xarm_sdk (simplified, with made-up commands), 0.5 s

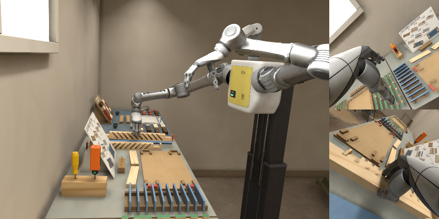R 588 -486 933, 0 0 -100, 16 99 0, 33, tips 14 26 134, 25 73 135, 6 76 135, -11 75 131. L 498 321 1366, 0 0 -100, -98 21 0, 104, tips 9 10 133, 25 -112 135, 6 -113 135, -11 -113 131. Base. Camera 977 1387 1475, -29 -94 -18, -96 28 6
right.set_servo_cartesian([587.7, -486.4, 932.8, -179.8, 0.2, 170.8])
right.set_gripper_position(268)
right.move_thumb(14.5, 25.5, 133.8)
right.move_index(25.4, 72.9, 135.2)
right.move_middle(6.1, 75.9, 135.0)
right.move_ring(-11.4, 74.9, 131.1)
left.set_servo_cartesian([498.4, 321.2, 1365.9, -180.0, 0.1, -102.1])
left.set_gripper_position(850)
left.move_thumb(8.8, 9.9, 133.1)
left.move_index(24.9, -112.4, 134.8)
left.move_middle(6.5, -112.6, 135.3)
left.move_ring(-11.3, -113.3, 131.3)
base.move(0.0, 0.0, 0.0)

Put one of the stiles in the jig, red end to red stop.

right.set_servo_cartesian([567.3, -398.5, 983.0, -180.0, 0.0, 152.9])
right.set_gripper_position(145)
right.move_thumb(18.8, 65.7, 117.6)
right.move_index(22.6, 52.3, 128.5)
right.move_middle(5.6, 63.0, 130.9)
right.move_ring(-11.2, 70.2, 130.2)
left.set_servo_cartesian([497.8, 321.4, 1366.0, -179.9, 0.1, -102.1])
base.move(0.0, 0.1, 0.0)
